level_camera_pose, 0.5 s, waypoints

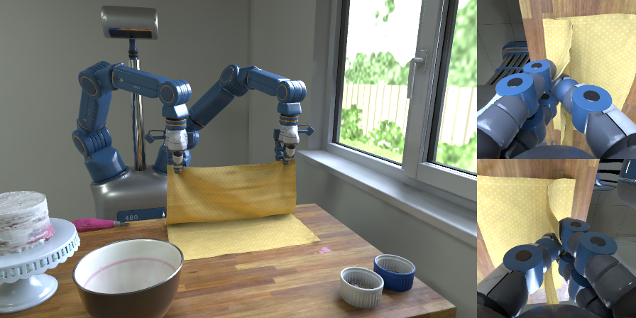R -183 256 983, -3 99 11, -26 -11 96, 0, tips 0 -5 116, 17 9 120, -17 10 120. L 157 255 1090, -3 99 10, 27 11 -96, 0, tips 0 5 116, 17 -9 120, -17 -7 119. Camera 469, 0 23 97, 100 -1 0
R454564496497599511474489596000t500500500i500500500m500500500 L539564522497599510527511404000t500500500i500500500m500500500

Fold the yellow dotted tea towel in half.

R457575485495598518474482595000t500505497i498496498m502495498 L542575511495598518527519405000t500495497i499504498m502502499
